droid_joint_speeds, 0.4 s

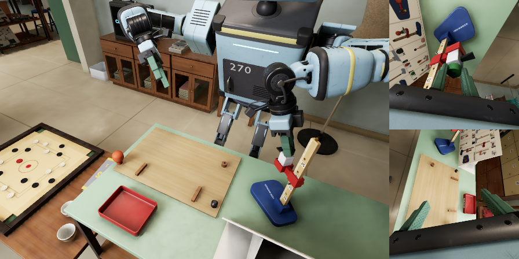R joints -21 96 56 131 114 -47 -79, 427 -243 305, 37 66 -66, 73 24 64, 110. L joints 137 30 -112 109 94 -98 -21, 474 207 227, 6 42 -91, -100 8 -3, 28. Torso joints 415. Base. Camera 986 136 638, -71 -31 -63, -44 90 4

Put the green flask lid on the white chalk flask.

[0.01, 0.00, 0.01, 0.00, 0.01, -0.01, 0.00, 0.00, 0.11, 0.40, -0.02, 0.64, -0.64, 0.47, -1.69, 1.00, -0.003, 0.000, 0.000, 0.000]
